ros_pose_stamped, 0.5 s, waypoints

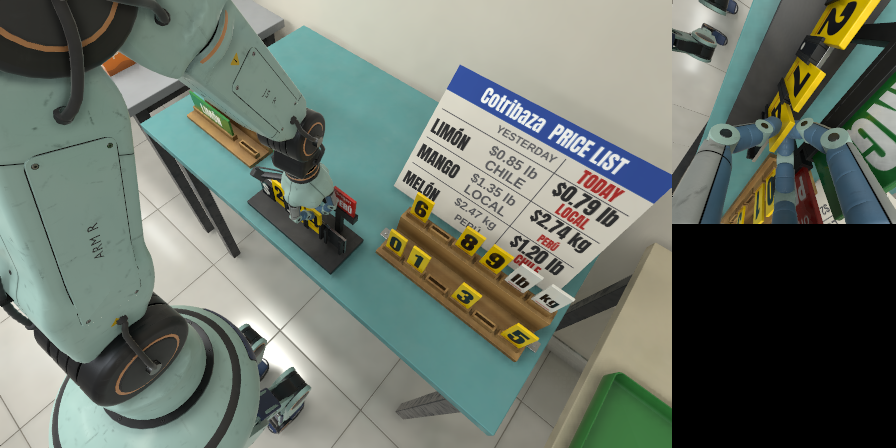R 338 31 940, 13 -1 -99, 99 1 13, 0, tips 0 -11 145, 4 5 145, -5 5 144. Base. Camera 70 -254 1561, 38 32 -87, 67 -74 2
pose: {position: {x: 0.3378, y: 0.0309, z: 0.9400}, orientation: {x: 0.703, y: 0.708, z: 0.041, w: 0.049}}
gripper: {position: 0.0003}
thumb: {thumb_x: 0.0000, thumb_y: -0.0109, thumb_z: 0.1455}
index: {index_x: 0.0043, index_y: 0.0047, index_z: 0.1449}
middle: {middle_x: -0.0054, middle_y: 0.0048, middle_z: 0.1442}
base: {forward: 0.0000, left: 0.0000, turn_left: 0.000}

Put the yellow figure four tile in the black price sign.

pose: {position: {x: 0.3380, y: 0.0308, z: 0.9307}, orientation: {x: 0.703, y: 0.708, z: 0.043, w: 0.050}}
gripper: {position: 0.0014}
thumb: {thumb_x: 0.0000, thumb_y: -0.0129, thumb_z: 0.1454}
index: {index_x: 0.0063, index_y: 0.0059, index_z: 0.1450}
middle: {middle_x: -0.0074, middle_y: 0.0060, middle_z: 0.1443}
base: {forward: 0.0001, left: 0.0000, turn_left: 0.000}
